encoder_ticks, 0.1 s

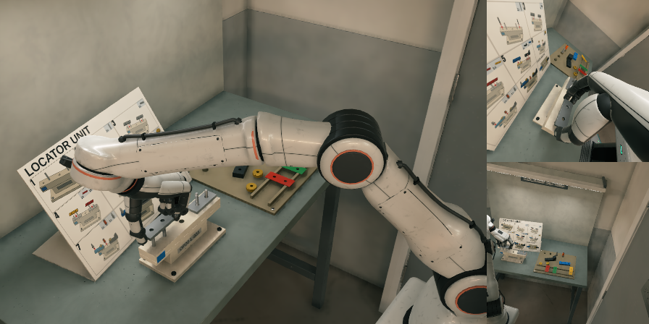R joints -35 37 66 -72 117 81, 640 240 128, 1 -1 -100, 12 -99 1, 74, tips 21 18 177, 33 113 178, 9 113 178, -14 61 79, -31 59 72. Torso joints 455. Camera -33 748 882, 52 -62 -58, -76 -65 0
1655,2471,2799,1225,3376,2972,74,21,18,177,33,113,178,9,113,178,-14,61,79,-31,59,72,455

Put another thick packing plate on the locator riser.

1655,2473,2800,1227,3371,2976,59,23,44,173,32,100,177,9,100,175,-15,61,80,-31,59,72,455
